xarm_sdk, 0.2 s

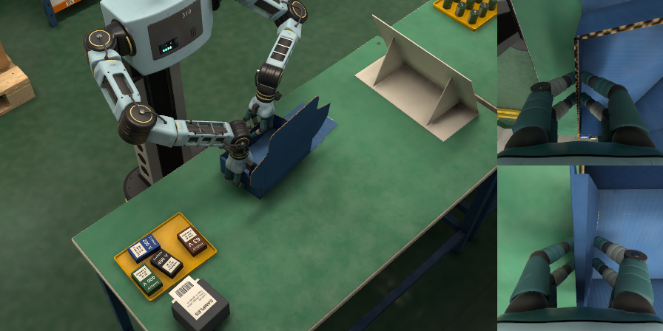R 472 -58 832, 0 -1 -100, -13 99 -1, 18, tips 18 -9 130, 19 25 130, -19 25 130, -19 -9 130. L 367 102 853, 4 -31 -95, 99 13 0, 0, tips 19 6 130, 19 -7 130, -19 -7 131, -19 5 131. Base. Camera 1423 -817 2500, -46 39 -80, 65 76 -1
right.set_servo_cartesian([472.0, -58.5, 832.3, -179.7, -0.1, -172.5])
right.set_gripper_position(136)
right.move_thumb(18.5, -8.7, 129.7)
right.move_index(18.6, 25.4, 130.0)
right.move_middle(-18.6, 25.4, 130.1)
right.move_ring(-18.6, -8.9, 130.1)
left.set_servo_cartesian([366.8, 102.0, 852.9, -180.0, 18.3, 97.3])
left.set_gripper_position(0)
left.move_thumb(18.6, 5.7, 129.9)
left.move_index(18.6, -6.6, 130.3)
left.move_middle(-18.6, -7.3, 130.5)
left.move_ring(-18.6, 4.7, 130.5)
base.move(0.0, 0.0, 0.0)

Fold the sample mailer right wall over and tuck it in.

right.set_servo_cartesian([471.6, -56.1, 832.8, -179.8, -0.1, -172.5])
right.set_gripper_position(0)
right.move_thumb(18.5, 14.2, 115.2)
right.move_index(18.6, -5.6, 117.0)
right.move_middle(-18.6, -5.6, 116.1)
right.move_ring(-18.6, 25.1, 105.1)
left.set_servo_cartesian([366.9, 101.7, 849.4, -179.9, 18.4, 97.1])
left.move_thumb(18.6, -13.1, 119.2)
left.move_index(17.6, 27.5, 105.2)
left.move_middle(-18.6, 28.6, 103.0)
left.move_ring(-18.6, -33.3, 97.5)
base.move(0.0, 0.1, 0.0)
